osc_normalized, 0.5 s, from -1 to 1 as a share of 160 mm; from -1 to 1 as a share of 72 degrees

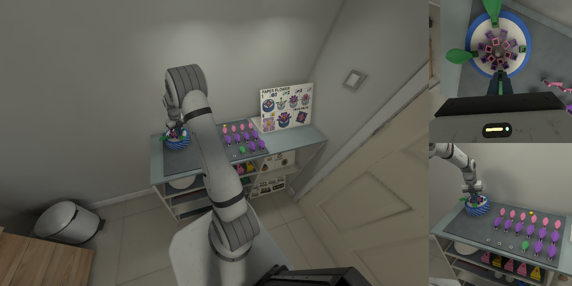R 655 -33 115, 1 0 -100, 17 -99 0, 7. Camera -8 109 724, 58 -35 -73, -51 -86 0

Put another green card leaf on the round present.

[0.005, 0.000, -0.058, 0.000, 0.000, 0.000, 0.62]
